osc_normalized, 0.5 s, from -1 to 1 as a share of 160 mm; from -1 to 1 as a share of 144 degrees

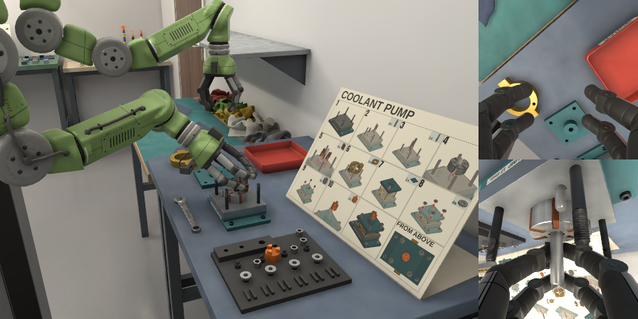R 501 -60 86, 75 -24 -61, 31 95 0, 1, tips 18 -8 147, 18 8 148, -18 6 146, -18 -7 146. L 480 286 170, 0 0 -100, 89 -46 0, 55, tips 19 35 146, 18 -36 146, -18 -35 147, -18 35 146. Base. Camera 369 -899 481, 13 92 -38, 99 -14 -1

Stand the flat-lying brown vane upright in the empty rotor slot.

[0.004, -0.002, -0.020, 0.000, 0.000, 0.000, 1.00, 0.000, 0.000, 0.000, 0.000, 0.000, 0.000, 0.000, 0.000, 0.000, 0.000, 0.000, 0.000, 0.000, 0.000, 0.000, 0.000, 0.000, 0.000, 0.13, 0.000, 0.000, 0.000, 0.000, 0.000, 0.000, 0.000, 0.000, 0.000, 0.000, 0.000, 0.000, 0.000, 0.000, 0.000]
